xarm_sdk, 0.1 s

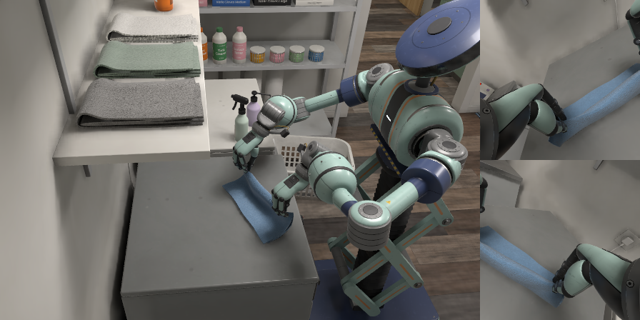R 563 -51 97, 1 0 -100, 92 40 1, 0, tips 15 36 125, 21 50 125, 3 48 125, -12 47 122. L 471 145 90, 0 0 -100, -92 -40 0, 1, tips 14 -37 125, 21 -54 126, 4 -53 127, -13 -47 122. Camera 721 1072 1036, -9 -78 -62, -99 10 2
right.set_servo_cartesian([562.9, -51.0, 97.1, 179.6, 0.1, 113.6])
right.set_gripper_position(0)
right.move_thumb(15.2, 35.9, 125.2)
right.move_index(21.5, 49.6, 125.4)
right.move_middle(3.0, 48.1, 124.6)
right.move_ring(-12.2, 47.3, 121.7)
left.set_servo_cartesian([470.9, 145.2, 90.2, -179.9, 0.1, -66.4])
left.set_gripper_position(13)
left.move_thumb(14.4, -37.1, 125.4)
left.move_index(21.1, -53.7, 125.6)
left.move_middle(4.2, -53.3, 127.1)
left.move_ring(-12.9, -46.9, 122.0)

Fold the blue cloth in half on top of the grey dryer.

right.set_servo_cartesian([554.4, -55.0, 112.0, 179.7, 0.1, 113.5])
right.move_thumb(19.5, 73.5, 106.4)
right.move_index(18.1, 28.5, 114.7)
right.move_middle(4.9, 38.9, 119.2)
right.move_ring(-12.2, 47.8, 121.6)
left.set_servo_cartesian([462.5, 141.9, 105.3, -180.0, 0.2, -66.4])
left.set_gripper_position(0)
left.move_thumb(20.0, -75.9, 105.9)
left.move_index(19.2, -32.4, 115.1)
left.move_middle(5.0, -38.6, 119.5)
left.move_ring(-12.8, -46.5, 121.8)
